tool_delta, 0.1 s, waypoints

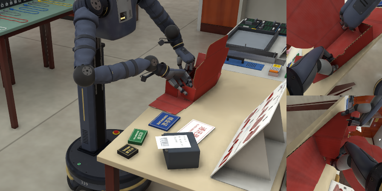R 211 784 1553, 61 66 -44, 56 3 83, 0, tips 14 36 125, 22 49 125, 4 50 124, -13 48 121, -28 49 109. L 219 781 1746, 0 100 0, -72 1 70, 0, tips 15 -38 124, 21 -50 125, 4 -49 123, -12 -47 121, -28 -49 110. Base. Camera 1624, 1 46 89, 100 -1 0

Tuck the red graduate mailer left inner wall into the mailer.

R511496505501501501500t505515495i498489496m500499500r500499500l500500500 L499500505500501500501t500469485i498526486m500503499r500503499l500500500 B500500500
